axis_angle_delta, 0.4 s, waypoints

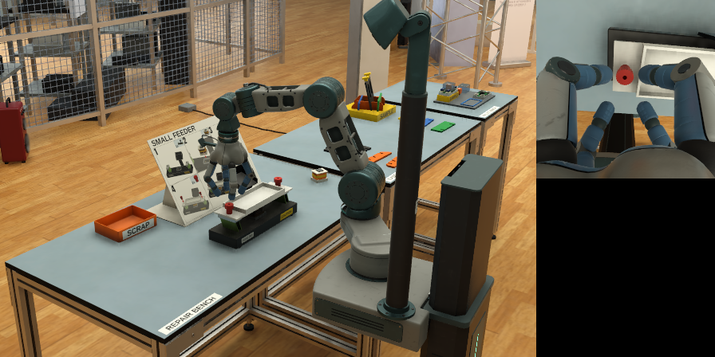R 560 -58 173, 0 0 -100, -71 -70 0, 50, tips 0 -34 157, 34 0 157, 0 35 157, -35 0 157. Base. Camera -512 1510 995, 47 -79 -38, -86 -51 0

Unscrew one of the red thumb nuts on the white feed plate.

position: 0.1 0.2 -2.8; rotation: 0.00 0.01 -1.00 13.1; gripper: 1.7; thumb: 0.0 1.0 -0.3; index: -1.4 0.0 -0.5; middle: 0.0 -1.5 -0.5; ring: 1.5 0.0 -0.5
base: 0.0 0.0 0.0
